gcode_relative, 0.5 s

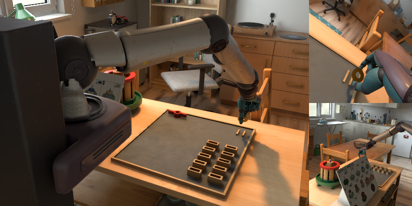R 736 -269 84, 0 -1 -100, 100 -3 0, 24, tips 15 18 124, 15 69 125, 6 44 70, -10 41 63, -21 39 56. Base. Camera -424 -427 651, 82 39 -41, 43 -90 1

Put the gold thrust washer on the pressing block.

G91 G1 X-0.2 Y76.6 Z40.9 A0.1 B0.1 C2.5 S8.8
